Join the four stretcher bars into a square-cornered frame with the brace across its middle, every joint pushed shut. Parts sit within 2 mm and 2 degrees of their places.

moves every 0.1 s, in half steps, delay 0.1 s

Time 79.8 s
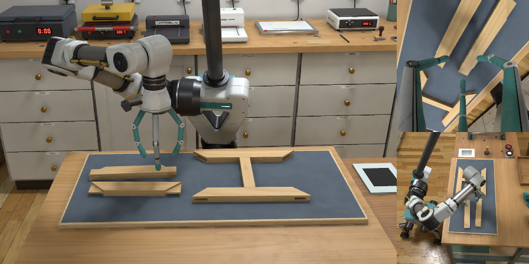C526 R472647523501600501496499600081t500453700i541523700m459524700e403592577

R417522534502498502500
R452524521
R479512510
hold
hold
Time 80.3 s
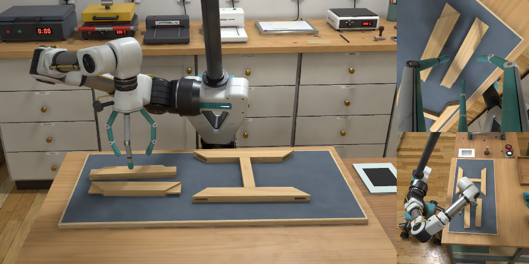C526 R455650529500600501495499600081t500453700i541523700m459524700e391602586

R502498502500500500500
hold
R502506502
R504526500
R504540500
R502546500
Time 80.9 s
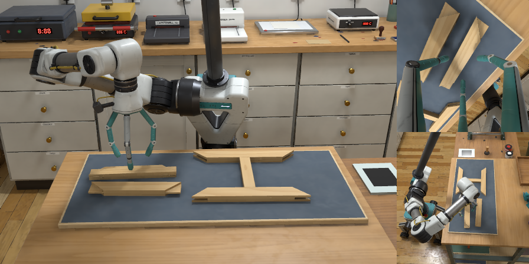C526 R455653529500600501495499600081t500453700i541523700m459524700e390603586

R502540502
R502530502
R502518502
hold
hold
